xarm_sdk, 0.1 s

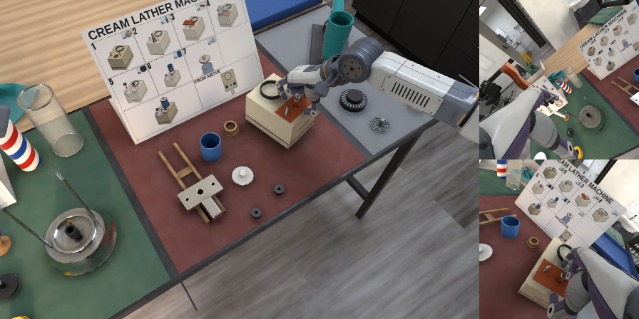R 659 -360 103, -1 10 -100, 96 26 2, 36, tips 15 12 111, 15 81 112, 6 44 70, -10 41 60, -21 40 54. L 564 233 408, 0 0 -100, -100 0 0, 96, tips 15 12 123, 21 -106 124, 4 -106 125, -13 -107 122, -28 -104 102. Camera 227 82 794, 45 -29 -84, -54 -84 0
right.set_servo_cartesian([659.2, -360.0, 103.4, 179.1, -5.5, 105.4])
right.set_gripper_position(317)
right.move_thumb(15.3, 11.5, 111.3)
right.move_index(15.3, 81.1, 112.2)
right.move_middle(6.1, 43.7, 70.0)
right.move_ring(-9.8, 40.7, 60.3)
right.move_little(-21.4, 39.8, 54.2)
left.set_servo_cartesian([564.0, 233.3, 408.4, 180.0, 0.0, -89.9])
left.set_gripper_position(850)
left.move_thumb(15.0, 12.0, 123.1)
left.move_index(21.1, -105.6, 124.2)
left.move_middle(4.0, -106.2, 125.3)
left.move_ring(-12.6, -106.9, 121.5)
left.move_little(-28.2, -104.4, 102.2)

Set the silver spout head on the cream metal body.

right.set_servo_cartesian([659.2, -359.9, 103.4, 179.1, -5.5, 105.4])
right.set_gripper_position(309)
right.move_thumb(15.4, 11.8, 110.7)
right.move_index(15.3, 80.9, 111.9)
right.move_middle(6.1, 43.6, 73.3)
right.move_ring(-10.3, 41.1, 61.8)
right.move_little(-21.3, 39.6, 55.4)
